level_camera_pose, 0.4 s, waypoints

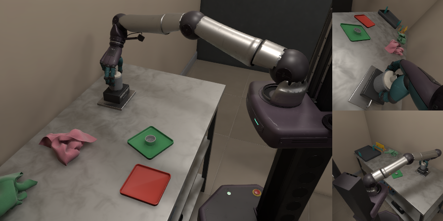R -206 659 1072, -1 100 -1, -35 -1 -94, 59, tips 15 9 124, 24 83 125, 5 82 126, -10 43 56, -22 42 51. Base. Camera 766, 1 61 79, 100 -2 0
R448665518499600499465499406059t500500500i500500500m500500500r500500500l500500500 B500500500

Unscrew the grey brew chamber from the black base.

R448664518500600499418499442066t501496500i500505500m501505500r500498507l501497505
